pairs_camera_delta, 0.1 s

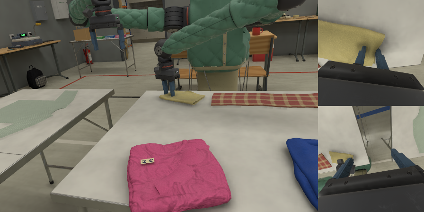R -205 -244 935, 9 92 38, -96 -2 28, 110. L 50 -61 1086, 13 93 35, -75 -14 65, 29. Camera 1100, -9 -92 -38

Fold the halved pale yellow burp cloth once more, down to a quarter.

R: position x=+0 y=+0 z=+0 rotation rx=+0.0 ry=+0.0 rz=+0.0 | L: position x=+6 y=+4 z=-3 rotation rx=+0.5 ry=-0.1 rz=+0.0 grip=-10
